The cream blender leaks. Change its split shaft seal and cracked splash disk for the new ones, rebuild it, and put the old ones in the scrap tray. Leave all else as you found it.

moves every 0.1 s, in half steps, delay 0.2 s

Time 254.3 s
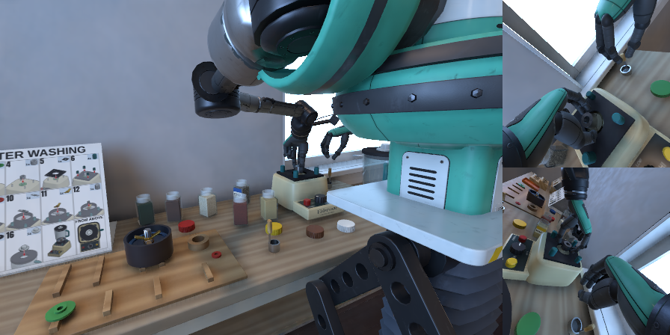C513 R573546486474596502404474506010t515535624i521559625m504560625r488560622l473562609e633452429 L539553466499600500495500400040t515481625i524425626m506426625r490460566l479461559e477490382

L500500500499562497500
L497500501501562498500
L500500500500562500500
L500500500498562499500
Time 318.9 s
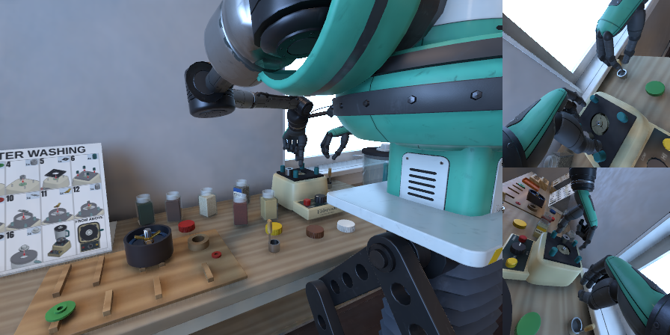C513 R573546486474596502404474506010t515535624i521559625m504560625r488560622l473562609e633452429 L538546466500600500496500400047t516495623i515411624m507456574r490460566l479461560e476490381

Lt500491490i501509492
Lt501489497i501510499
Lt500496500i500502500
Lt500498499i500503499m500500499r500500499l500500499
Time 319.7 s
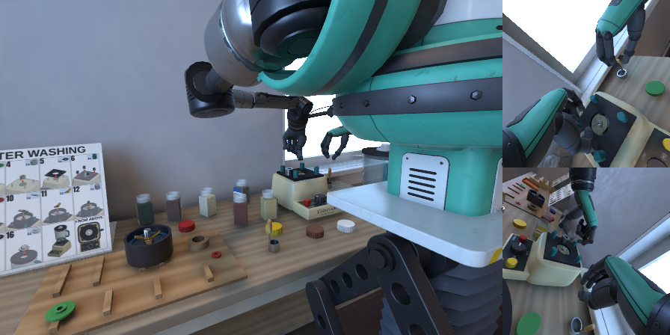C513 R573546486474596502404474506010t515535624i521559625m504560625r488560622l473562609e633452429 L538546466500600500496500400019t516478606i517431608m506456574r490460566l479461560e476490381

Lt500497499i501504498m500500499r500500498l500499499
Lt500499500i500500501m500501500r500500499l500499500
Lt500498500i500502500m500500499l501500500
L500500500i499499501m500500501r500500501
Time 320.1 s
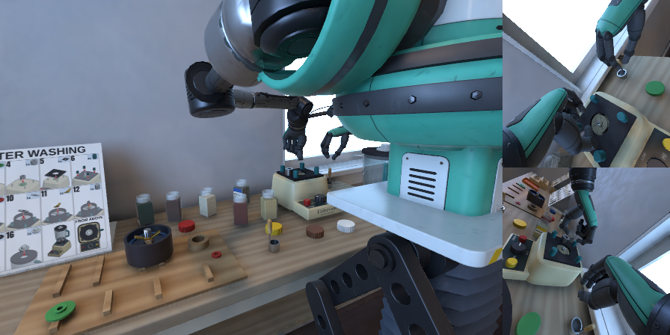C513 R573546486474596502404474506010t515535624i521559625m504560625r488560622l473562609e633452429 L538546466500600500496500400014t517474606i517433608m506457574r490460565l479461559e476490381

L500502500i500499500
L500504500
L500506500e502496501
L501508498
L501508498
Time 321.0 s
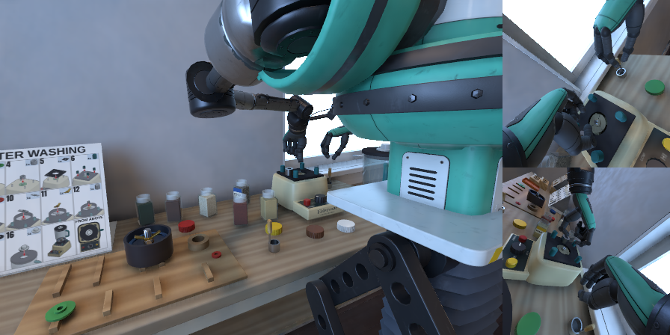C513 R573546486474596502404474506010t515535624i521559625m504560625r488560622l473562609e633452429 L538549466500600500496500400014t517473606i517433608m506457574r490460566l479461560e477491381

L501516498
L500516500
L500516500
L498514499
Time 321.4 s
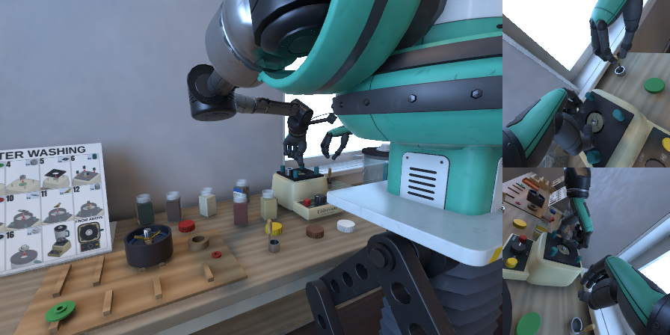C513 R573546486474596502404474506010t515535624i521559625m504560625r488560622l473562609e633452429 L539553466500600500496500400014t517473606i517433608m506457574r490460566l479461560e477492381

L498510499
L499506502
hold
hold
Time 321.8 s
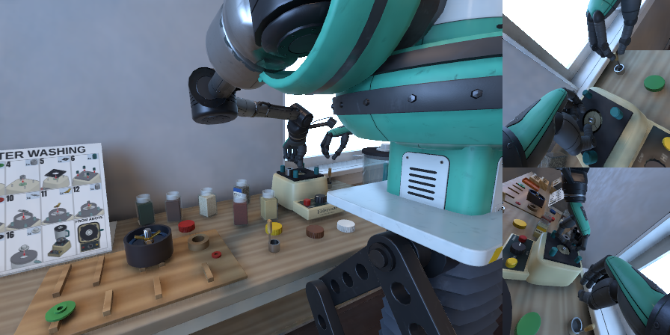C513 R573546486474596502404474506010t515535624i521559625m504560625r488560622l473562609e633452429 L538555466500600500496500400014t517473606i517433608m506457574r490460566l479461560e478494381

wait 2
L499500497
L501502498
L500504500
L500506500
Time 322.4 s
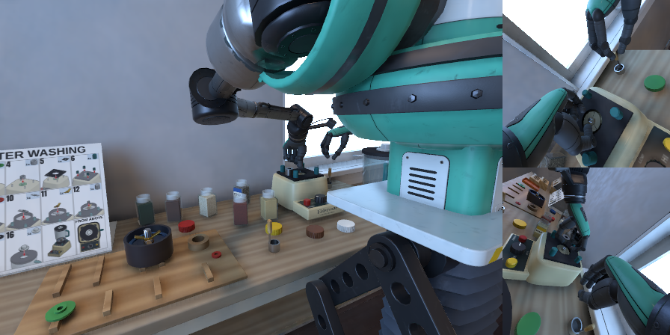C513 R573546486474596502404474506010t515535624i521559625m504560625r488560622l473562609e633452429 L539555466500600500496500400014t517473606i517433608m506457574r490460566l479461560e478494381

L498508499
L498510499
L497510501
L497508501
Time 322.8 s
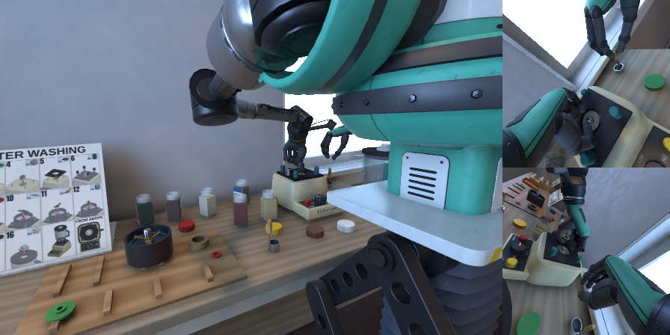C513 R573546486474596502404474506010t515535624i521559625m504560625r488560622l473562609e633452429 L538557466500600500496500400014t517473606i517433608m506457574r490460566l479461560e478495381

L500506500
L500506500
L500504500
L500504500
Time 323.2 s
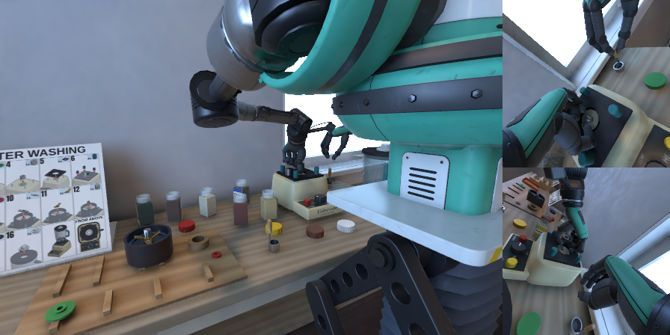C513 R573546486474596502404474506010t515535624i521559625m504560625r488560622l473562609e633452429 L538559466500600499496500400014t517473606i517433608m506457574r490460566l479461560e478495381

hold
L500504500
hold
L501504498
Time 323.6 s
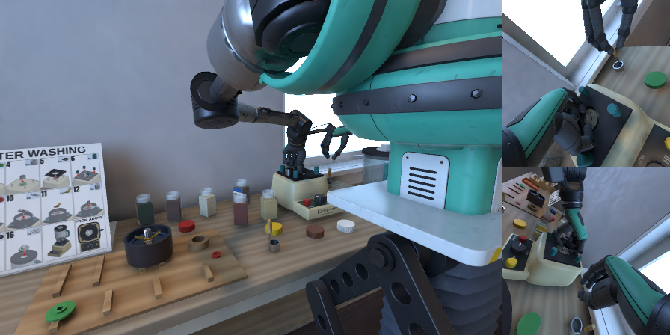C513 R573546486474596502404474506010t515535624i521559625m504560625r488560622l473562609e633452429 L538560466500600500496500400014t517473606i517433608m506457574r490460566l479461560e478496381

hold
L501504498
L500500500
hold
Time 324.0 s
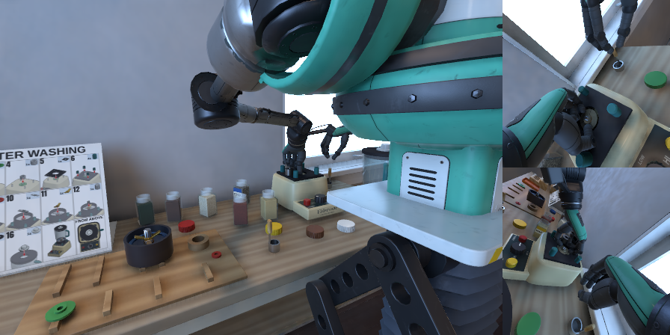C513 R573546486474596502404474506010t515535624i521559625m504560625r488560622l473562609e633452429 L538560466500600500496500400014t517473606i517433607m506457574r490460566l479461560e479496381

Lt500501501
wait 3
L501500498t501498500i500501500
Lt500497499i500502499m500500499r500500499
L501502498t501495498i501505498m500500497r500500497l500500498
L500502500t501493498i501506498m500500497l500500497
L500502500i501505499m500500497r500500497
L500498500t500496499i500504499m500500497r500500497l500500497
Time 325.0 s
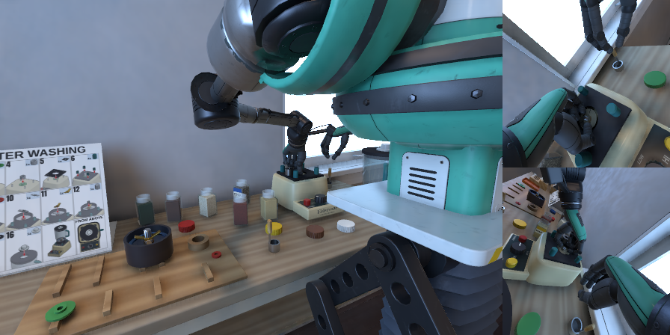C513 R573546486474596502404474506010t515535624i521559625m504560625r488560622l473562609e633452429 L538560466500600500496500400006t518468605i518437606m506457572r490460564l479461558e479496381

Lt500497499i500504499m500500497r500500497
Lt500496499m500500497r500500497l501499498
Lt501495499i501505499m500500497r500499497l501499498
Lt501495498i501506498m500500497l500499498
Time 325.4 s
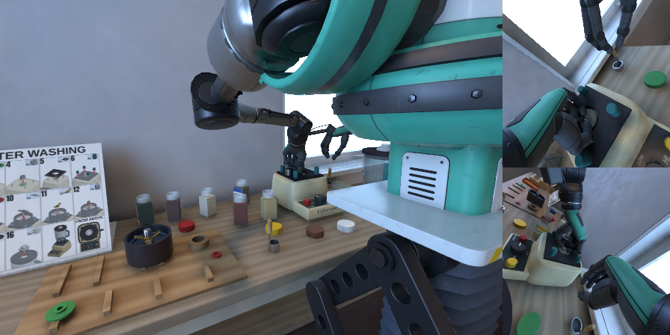C513 R573546486474596502404474506010t515535624i521559625m504560625r488560622l473562609e633452429 L538560466500600500496500400004t518466605i518438606m506457568r490460560l479460555e479496381

Lt500497499i500504499m500500497r500499497l500500498
L500502500t500498499i500503499l500499498
Lm500499499r500499499l500499499
L501504498t500497499
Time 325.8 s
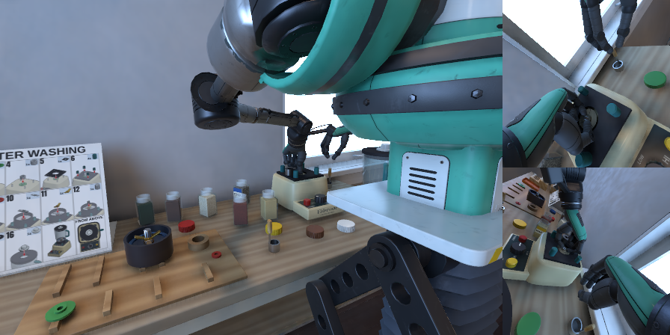C513 R573546486474596502404474506010t515535624i521559625m504560625r488560622l473562609e633452429 L538560466500600500496500400004t518467606i518439607m506457564r490459557l479459552e479496381

hold
Li501503499
hold
hold
L500504500
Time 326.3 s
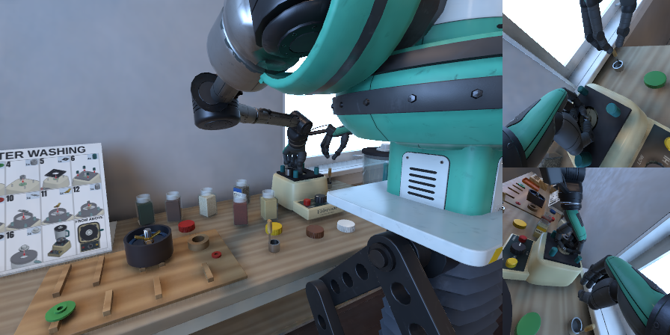C513 R573546486474596502404474506010t515535624i521559625m504560625r488560622l473562609e633452429 L538560466500600500496500400004t518467606i518439607m506456564r490458557l479458552e479496380

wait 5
L500500500
L501498498
L501496498
L500492500
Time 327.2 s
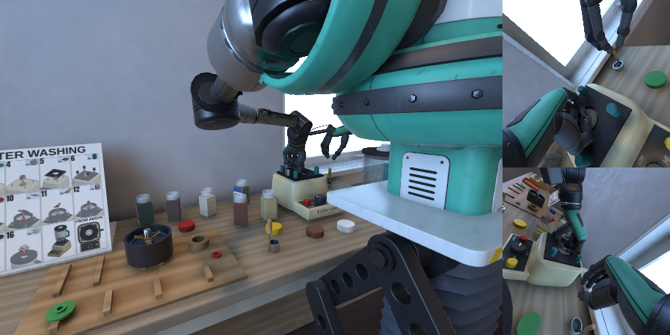C513 R573546486474596502404474506010t515535624i521559625m504560625r488560622l473562609e633452429 L538560466500600500496500400004t518467606i519439607m506456564r490458557l479458552e479496380

L500486500
L497482501
L497480501
L499480502
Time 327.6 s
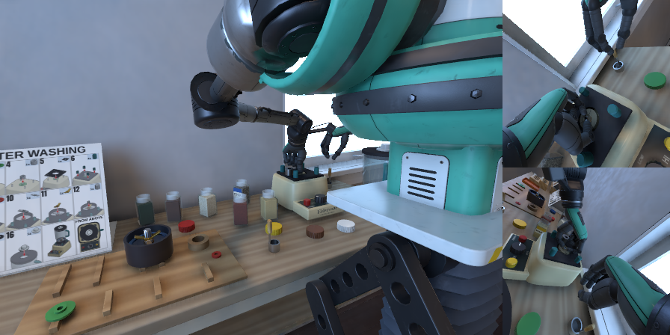C513 R573546486474596502404474506010t515535624i521559625m504560625r488560622l473562609e633452429 L538558466500600500496500400004t518467606i519439607m506456564r490458557l479458552e478495381

L500480500
L501482498
L501486498
L501492498
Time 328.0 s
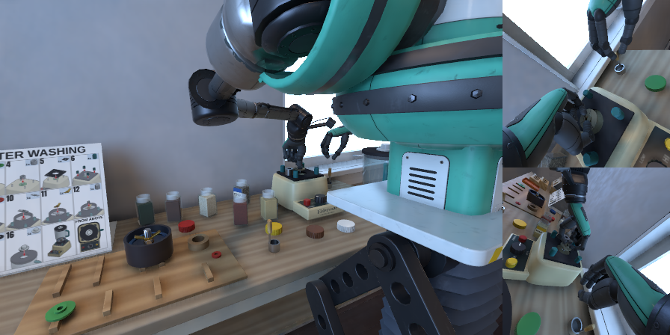C513 R573546486474596502404474506010t515535624i521559625m504560625r488560622l473562609e633452429 L538554466500600500496500400004t518467606i519439607m506456564r490458557l479458552e477494381

hold
L498498499
hold
L500498500
hold
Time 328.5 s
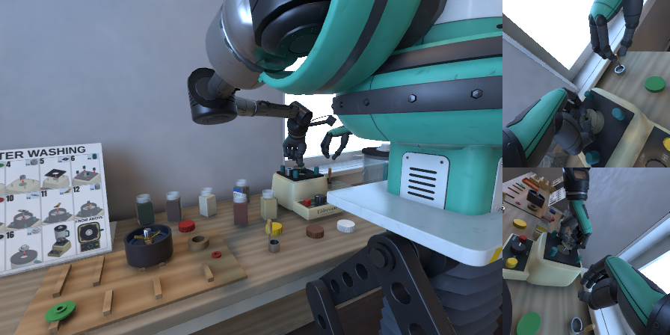C513 R573546486474596502404474506010t515535624i521559625m504560625r488560622l473562609e633452429 L538553466500600500496500400004t518467606i519439607m506456564r490458557l479458552e477493381

L501496498
L499490497
L499476497
L497460498
L486452488
L467456470500496500500e458476483
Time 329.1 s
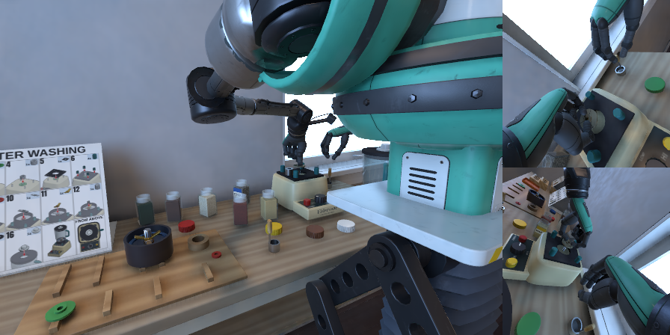C513 R573546486474596502404474506010t515535624i521559625m504560625r488560622l473562609e633452429 L538549465500600500496500400004t518467606i519439607m506456564r490458557l479458552e476492381

L448470452500494500500
L430484440500492500500
L421498431497492501500
L417504426497490501500
